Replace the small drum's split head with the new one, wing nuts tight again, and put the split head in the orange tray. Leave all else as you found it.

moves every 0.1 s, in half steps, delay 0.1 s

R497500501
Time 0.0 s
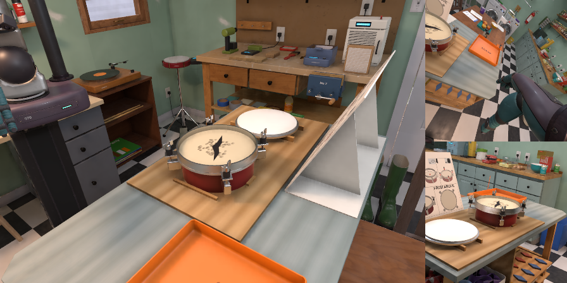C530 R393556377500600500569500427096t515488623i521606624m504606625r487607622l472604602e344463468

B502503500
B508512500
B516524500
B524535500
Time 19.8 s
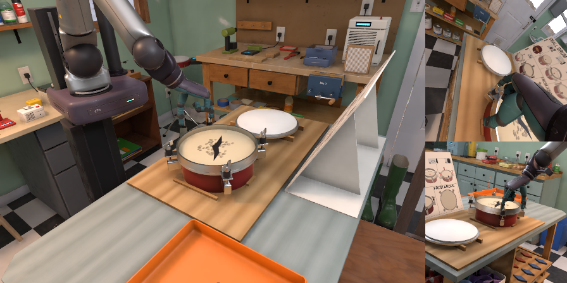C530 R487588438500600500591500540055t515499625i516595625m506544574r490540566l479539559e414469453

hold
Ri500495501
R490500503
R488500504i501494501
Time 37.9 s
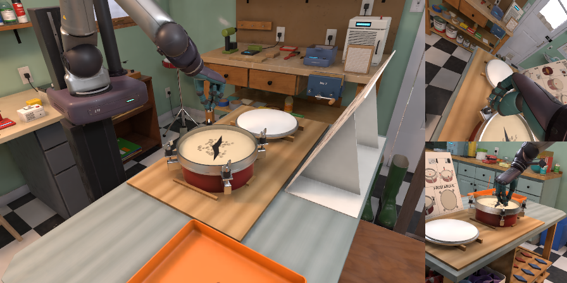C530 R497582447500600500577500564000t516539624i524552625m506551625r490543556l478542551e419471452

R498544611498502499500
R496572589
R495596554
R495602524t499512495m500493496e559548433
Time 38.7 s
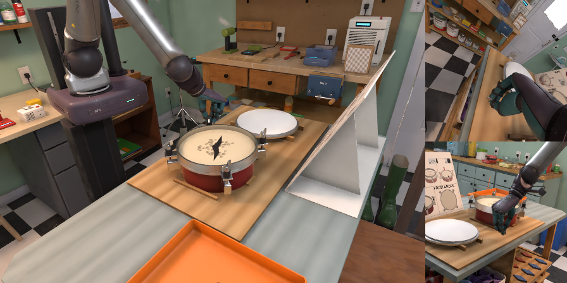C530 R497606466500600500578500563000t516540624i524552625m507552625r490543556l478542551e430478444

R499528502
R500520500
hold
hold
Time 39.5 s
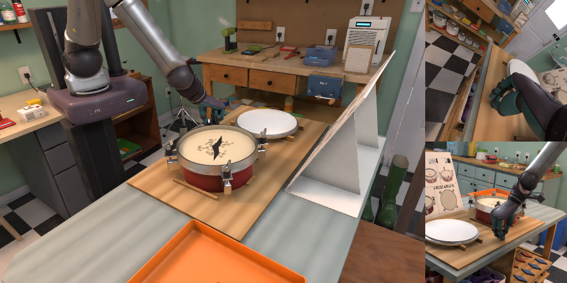C530 R497611467500600500578500563000t516540624i524552625m507552625r490543556l478542551e433483438

hold
hold
hold
Rt499510497i499496499m499493497
R498500499t499504499i500498500m499497499
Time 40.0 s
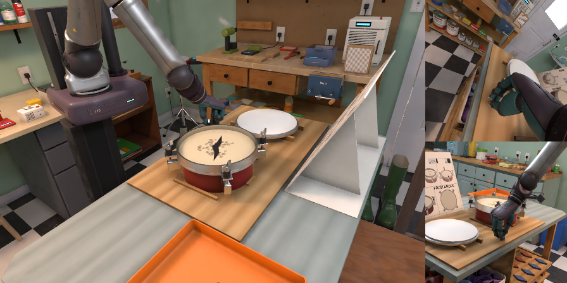C530 R497610467500600499578500563000t516540624i524552625m507552625r490543556l478542551e433483438

Rt500499500i500501500m500501500
R499502497t500497500i500503500m500503500
Rt500496500i500505500m501505500
Rt499487500i500513500m500515499r500500503l501498502
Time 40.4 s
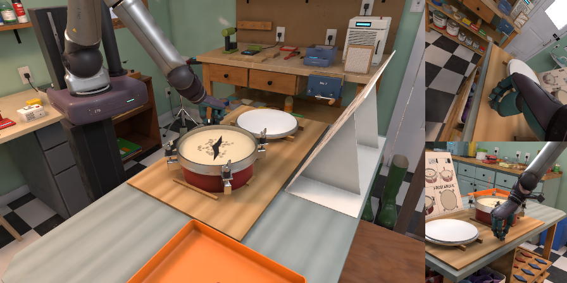C530 R497610466500600500578500563001t516538624i524554625m507554626r490543556l478542551e433483438

Rt499484500m500512499r500499504l501497503
Rt499484500m499508500r500497505l500498505
Rt500496500r500498505
R497498501t500503500i500501500r500500504l500500503
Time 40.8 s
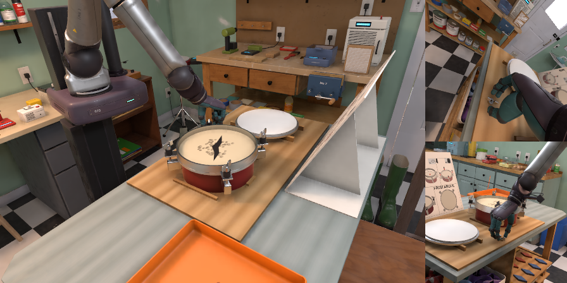C530 R497611466500600500578500563029t515522624i524566625m507566625r490541561l478539555e433484438

Ri500502500m500501500r500500504l501500504
R497486501r500500502l501499502
R496468499r500500502l500500502
R496438500r500500501l500500501
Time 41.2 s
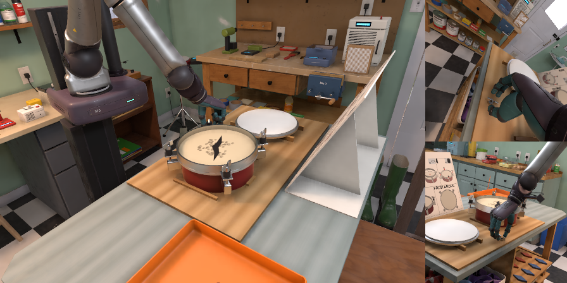C530 R497610466500600500578500563026t515526624i524567625m507567625r490540565l479539559e433483438

R497412501
R496394499
R496390494t500499500
R495404481500506500500
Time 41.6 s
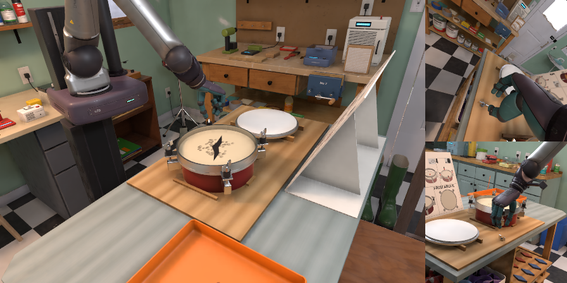C530 R497596466500600499578500563026t515526624i524568625m507568625r490540566l478539560e427475449

R496426468502514501500i500501500m500501500
R496452451502526501500
R496470440500536500500t500498500i500502500m500502500
R494484429500544500500
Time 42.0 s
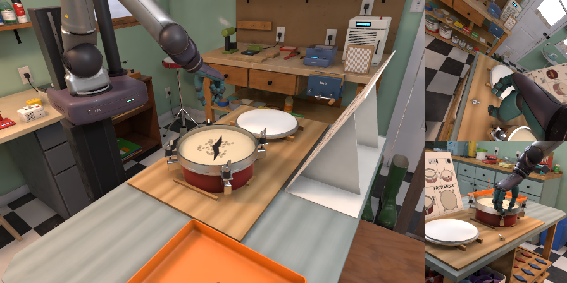C530 R497584461500600500583500556028t515526624i524569625m507568625r490540566l478539560e418469458

R494492424500546500500i500502500m500502500
R493496420500548500500
R495500422500546500500t500499500
R496514436498538499500
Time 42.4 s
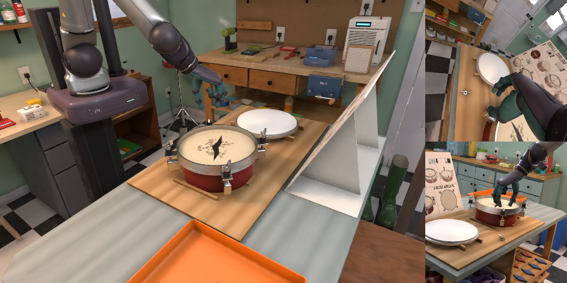C530 R497583448500600500595500532032t515524624i524571625m507570625r490540566l478539560e415468459

R495532453498526499500
R496544473498516499500
R495548485
R495544496500502500500e521518463
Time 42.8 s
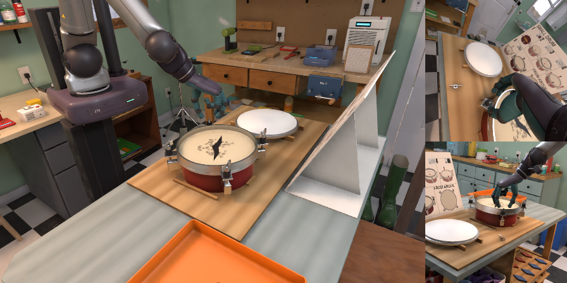C530 R497588440500600500599500517033t515523624i524571625m507571625r490540566l478539560e416469456

R496538499e519516469
R497524501
hold
hold
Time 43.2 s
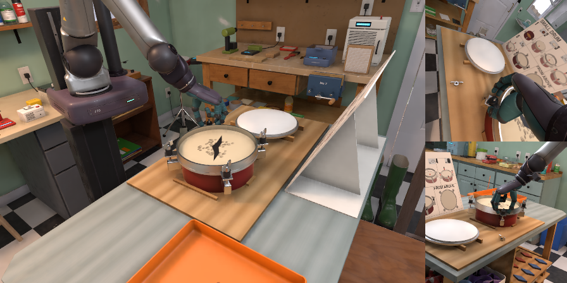C530 R497594440500600500599500516033t515523624i524571625m507571625r490540566l478539560e420472450

Rt500502500i500497500m500496500
Rt500511500i500489500m500488500
Ri500489500m500488500
Rt500510500m499494499
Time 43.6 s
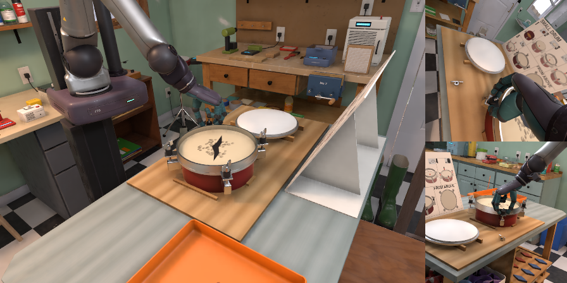C530 R496594440500600500599500516020t515529624i524564625m507563626r490540566l478539560e420472450

Rt500502500i500495500m499497499
Ri499498499m500497499
Rt501506497i499496498m500495498r500500498l501501498
Rt502512496i498495498m500494498r500500497
